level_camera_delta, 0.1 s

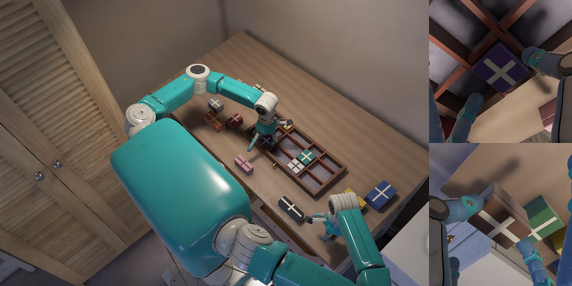R 241 1162 407, 0 100 0, 75 0 66, 47, tips 0 -29 123, 76 0 122, 0 31 123, -76 0 121. L 58 1195 824, -1 100 0, 62 0 -78, 55, tips 0 34 123, 92 0 112, 0 -34 123, -95 0 110. Base. Camera 1261, -11 82 56, 99 13 0

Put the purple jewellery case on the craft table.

R500523490499505501486t500513496i500500500m500482494r499500500 L501500500500500500501t500500500i504500496m500499500r498500498
